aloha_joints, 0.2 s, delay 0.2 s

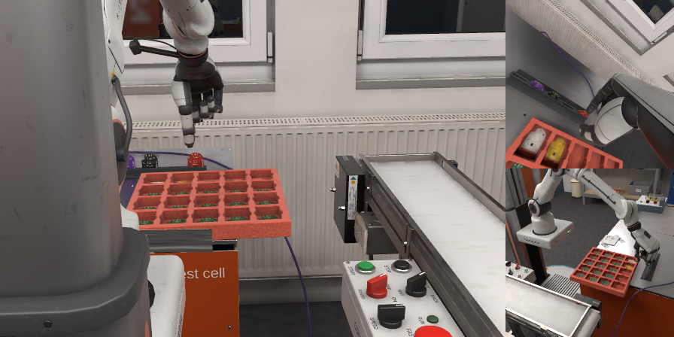R joints 9 36 84 -2 36 -23, 771 -84 840, -12 -1 -99, 99 -2 -12, 14, tips 21 41 176, 22 92 178, 8 62 105, -14 57 94, -30 55 84. Torso joints 430. Base. Camera -534 -179 1190, 95 -3 -31, -4 -100 -2
[0.165, 0.626, 1.458, -0.030, 0.624, -0.404, 0.10, 0.021, 0.041, 0.176, 0.022, 0.092, 0.178, 0.008, 0.062, 0.105, -0.014, 0.057, 0.094, -0.030, 0.055, 0.084, 0.430, 0.000, 0.000, 0.000]

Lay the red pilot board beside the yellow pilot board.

[0.187, 0.677, 1.455, 0.208, 0.449, -0.574, 0.10, 0.021, 0.042, 0.176, 0.022, 0.091, 0.178, 0.008, 0.062, 0.106, -0.014, 0.058, 0.094, -0.030, 0.055, 0.084, 0.430, 0.000, 0.000, 0.000]
